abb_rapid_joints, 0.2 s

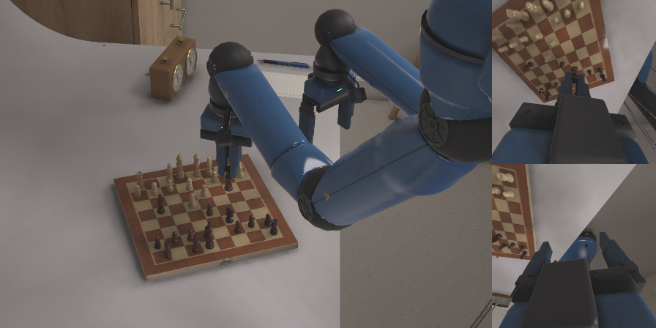R joints -13 29 83 0 -111 13, 583 -102 877, 0 0 -100, 0 -100 0, 94. L joints -10 32 76 0 -108 -45, 610 121 875, 1 0 -100, -82 -57 0, 12. Torso joints 657. Camera -325 885 1808, 60 -52 -61, -64 -77 2
T_ROB_R: MoveAbsJ [-12.7,28.7,82.5,0.0,-111.3,12.6], vmax, fine, tool0;
T_ROB_R: g_MoveTo 94.0;
T_ROB_L: MoveAbsJ [-10.0,32.1,76.3,0.1,-108.1,-44.9], vmax, fine, tool0;
T_ROB_L: g_MoveTo 11.5;
Set_torso [656.6];

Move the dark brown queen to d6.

T_ROB_L: MoveAbsJ [-9.9,32.1,76.4,0.1,-108.2,-46.2], vmax, fine, tool0;
T_ROB_L: g_MoveTo 9.1;
